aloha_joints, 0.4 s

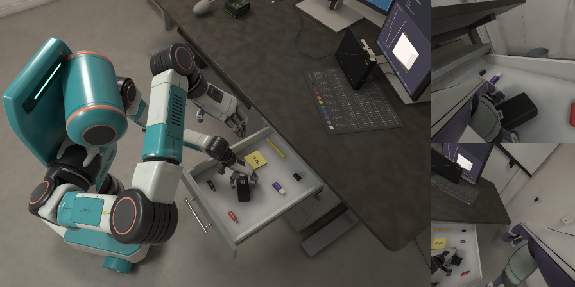R joints 135 12 -70 100 -94 109 -94, 478 70 556, 0 0 -100, 100 0 0, 93, tips 15 -10 122, 21 103 119, 4 105 123, -13 105 119, -28 101 98. L joints 17 21 -13 112 13 -67 43, 556 161 28, 9 -33 -94, -97 -26 0, 69, tips 15 -5 122, 21 -89 123, 4 -88 123, -13 -89 120, -28 -100 99. Torso joints 155. Camera 574 -410 1185, -13 54 -83, 98 22 -1
[0.300, 0.359, -0.234, 1.961, 0.235, -1.169, 0.747, 0.74, 0.015, -0.005, 0.122, 0.021, -0.089, 0.123, 0.004, -0.088, 0.123, -0.013, -0.089, 0.120, -0.028, -0.100, 0.099, 2.360, 0.217, -1.221, 1.751, -1.645, 1.908, -1.644, 1.00, 0.015, -0.010, 0.122, 0.021, 0.103, 0.119, 0.004, 0.105, 0.123, -0.013, 0.105, 0.119, -0.028, 0.101, 0.098, 0.155]

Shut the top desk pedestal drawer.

[0.303, 0.360, -0.233, 1.985, 0.233, -1.191, 0.751, 0.75, 0.015, -0.005, 0.122, 0.021, -0.090, 0.123, 0.004, -0.090, 0.123, -0.013, -0.090, 0.120, -0.028, -0.098, 0.101, 2.360, 0.217, -1.221, 1.751, -1.644, 1.908, -1.644, 1.00, 0.015, -0.010, 0.122, 0.021, 0.103, 0.119, 0.004, 0.105, 0.123, -0.013, 0.105, 0.119, -0.028, 0.101, 0.098, 0.155]
